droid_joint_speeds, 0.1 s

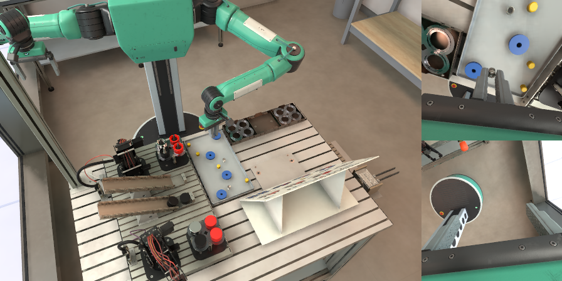R joints 110 98 -76 134 -67 116 -139, 294 -448 1169, -1 -1 -100, 0 -100 1, 110. L joints 72 44 -89 116 -107 86 -85, 488 165 885, 0 0 -100, 38 -92 0, 13. Torso joints 660. Base. Camera 1331 -14 1926, -61 12 -78, 21 98 -1

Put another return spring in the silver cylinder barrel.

[-0.01, 0.01, -0.01, 0.01, -0.01, -0.01, -0.01, 0.00, 0.33, -0.42, 0.01, -0.12, 0.30, 0.17, 0.29, 0.92, 0.005, 0.000, 0.000, 0.00]
